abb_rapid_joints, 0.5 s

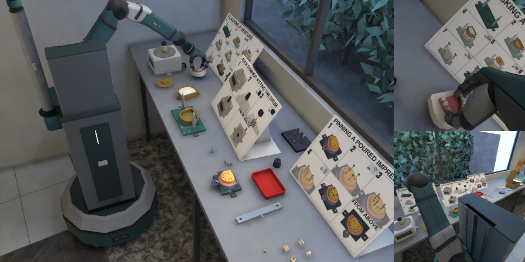R joints 86 33 98 11 0, 122 -618 857, 0 0 -100, 8 -100 0, 38, tips 15 20 124, 21 68 124, 4 79 126. Torso joints 527. Base. Camera -1531 35 1940, 70 -28 -66, -36 -93 0
MoveAbsJ [85.7,33.5,98.2,11.3,-0.1], vmax, fine, tool0;
g_MoveTo 38.0;
Set_thumb [15.3,20.3,123.9];
Set_index [21.1,67.6,123.8];
Set_middle [3.6,79.2,126.0];
Set_torso [527.4];
Set_base [0.0,0.0,0.0];

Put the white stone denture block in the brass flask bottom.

MoveAbsJ [86.1,29.5,99.6,12.7,0.7], vmax, fine, tool0;
g_MoveTo 23.1;
Set_thumb [14.5,34.2,120.7];
Set_index [21.1,69.6,124.8];
Set_middle [5.0,65.4,122.4];
Set_base [0.3,0.0,0.0];
